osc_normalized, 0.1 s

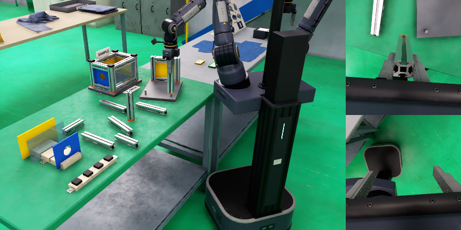R 333 -296 351, 0 0 -100, 0 -100 0, 110. L 167 465 217, 0 0 -100, 81 -59 0, 30. Base. Camera -1457 961 888, 83 -26 -49, -30 -95 0

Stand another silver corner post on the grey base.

[0.000, 0.000, 0.000, 0.000, 0.000, 0.000, -1.00, 0.122, -0.020, 0.018, 0.000, -0.003, 0.067, 0.63, 0.000, 0.000, 0.000]
